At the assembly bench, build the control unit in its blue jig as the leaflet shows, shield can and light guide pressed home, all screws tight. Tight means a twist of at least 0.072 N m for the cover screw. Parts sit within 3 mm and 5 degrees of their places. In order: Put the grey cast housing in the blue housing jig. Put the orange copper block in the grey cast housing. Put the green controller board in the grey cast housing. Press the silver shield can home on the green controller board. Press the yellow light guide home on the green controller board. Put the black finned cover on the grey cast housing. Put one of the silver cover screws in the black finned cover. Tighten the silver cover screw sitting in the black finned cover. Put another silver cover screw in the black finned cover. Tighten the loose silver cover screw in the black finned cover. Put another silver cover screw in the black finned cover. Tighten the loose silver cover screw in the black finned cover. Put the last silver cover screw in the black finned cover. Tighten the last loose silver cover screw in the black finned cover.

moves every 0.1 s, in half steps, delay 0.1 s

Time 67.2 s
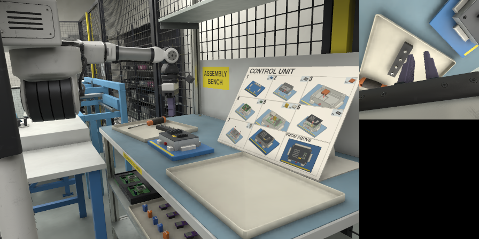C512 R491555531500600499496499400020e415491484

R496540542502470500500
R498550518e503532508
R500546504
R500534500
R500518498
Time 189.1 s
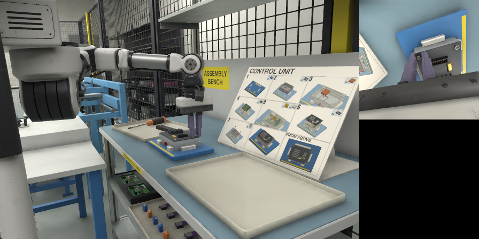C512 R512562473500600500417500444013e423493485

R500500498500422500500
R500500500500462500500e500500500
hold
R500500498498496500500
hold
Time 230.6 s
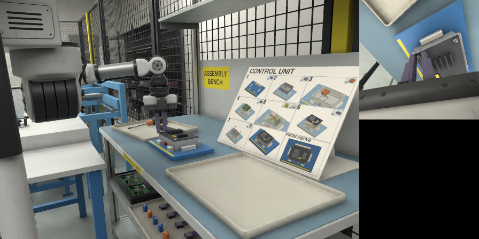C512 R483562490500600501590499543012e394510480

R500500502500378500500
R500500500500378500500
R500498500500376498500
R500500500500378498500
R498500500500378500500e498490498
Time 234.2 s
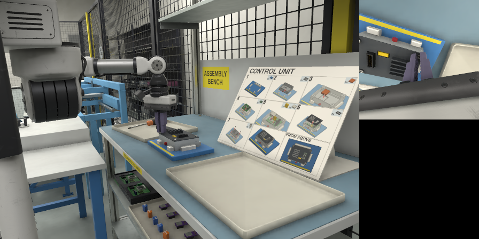C512 R483562491500600501429499571007e394503479

R502500498500606500500
R502500500500608500500
R502500500500608500500
R500500500500608500500
R500500498500602500500e500520502
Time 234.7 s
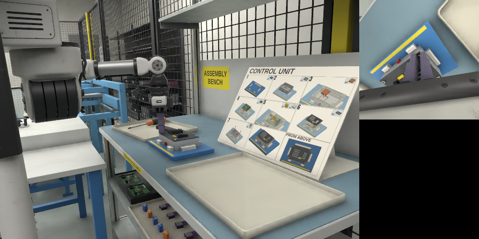C512 R484562491500600501519499598008e394506479

R500500500500458500500
hold
R500500500500446500500
hold
hold
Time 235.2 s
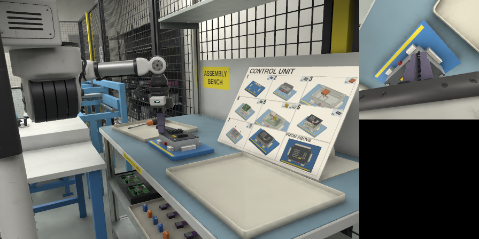C512 R483562491500600501511499599008e394507479

R500500500500546500500
R502500502500592500500
R500500502500606500500
R500500500500600502500
R500500500500584502500
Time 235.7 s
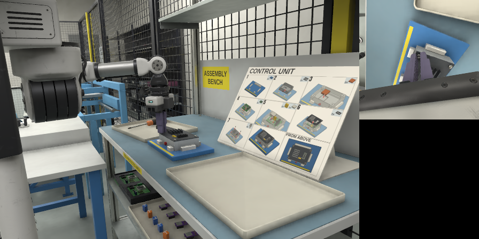C512 R484562491500600501565499576008e394509480

R502500500500566500500
R502500500500546500500
R500500502500530500515
R500500502500516500506
R500500502500508498500
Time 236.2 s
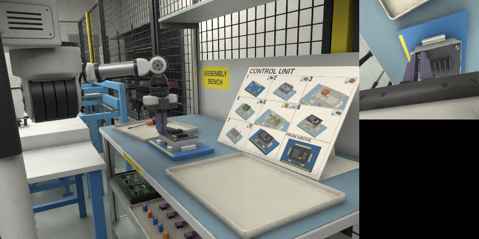C512 R483562490500600500593500538007e394509480

hold
hold
hold
hold
hold
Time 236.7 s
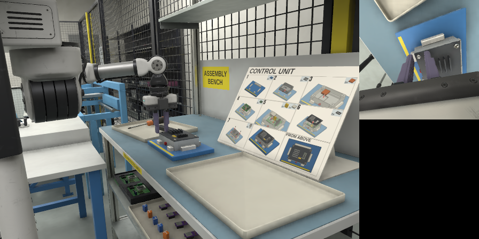C512 R483562491500600500593499536021e394510480

hold
hold
R502484500
R502466500
R498446498
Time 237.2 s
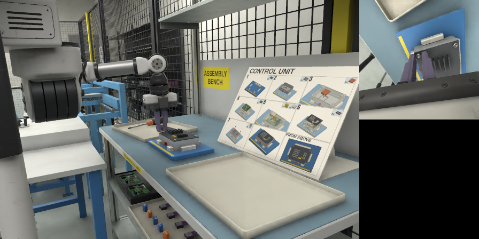C512 R484558491500600501593499536013e394508480

R490432495500500500540
R479420490500500502540
R471416487498500502540e478432476
R470416483498500500540e475428469
R472422479500500500531e477446472
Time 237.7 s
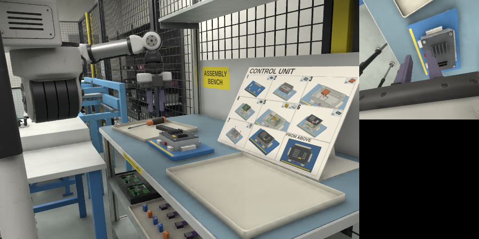C512 R478538488500600500593500536043e390494475

R477444484e484468480
R485466492e489484489
R492486497
R498496500
hold
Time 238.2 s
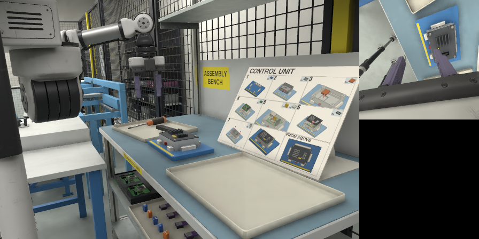C512 R475529486500600500593500536060e387489472

hold
hold
hold
hold
hold
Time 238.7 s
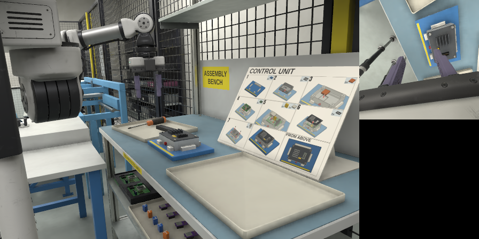C512 R475529486500600500593500536060e388489472

hold
hold
hold
hold
hold
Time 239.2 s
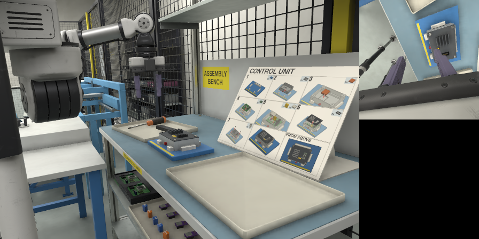C512 R475529486500600500593500536060e388489472

done
